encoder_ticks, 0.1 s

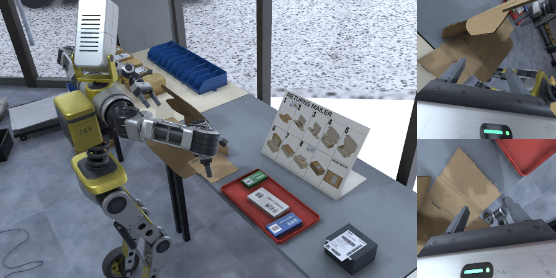R joints 92 64 -120 128 -115 64 -79, 341 -242 862, 13 2 -99, -51 -86 -8, 81. L joints 42 90 -65 121 132 -44 -46, 336 230 955, 15 -77 -62, -77 -48 41, 89. Torso joints 437. Base. Camera -350 -1436 1948, 42 71 -57, 83 -55 -7
3092,2777,682,3507,737,2774,1153,81,2528,3077,1310,3427,3555,1548,1520,89,437,0,0,2048

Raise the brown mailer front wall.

3067,2773,684,3534,685,2782,1263,83,2511,3113,1308,3503,3426,1610,1710,87,437,0,0,2048
